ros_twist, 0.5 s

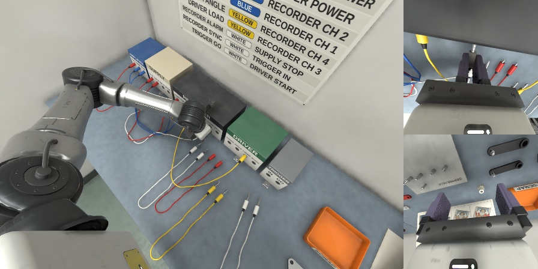R 356 -446 957, 0 0 -100, 0 100 0, 94. L 416 313 878, 21 2 -98, 9 -100 -1, 12. Base. Head 50 62. Camera 201 49 1511, 30 36 -88, 77 -64 0

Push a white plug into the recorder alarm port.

right_twist: {linear: {x: 0.000, y: 0.000, z: 0.000}, angular: {x: 0.00, y: 0.00, z: 0.00}}
right_gripper: {position: 0.094}
left_twist: {linear: {x: 0.014, y: 0.001, z: 0.001}, angular: {x: 0.00, y: 0.00, z: 0.00}}
left_gripper: {position: 0.000}
cmd_vel: {linear: {x: 0.000, y: 0.000}, angular: {z: 0.000}}
head: {pan: 0.00, tilt: 0.00}
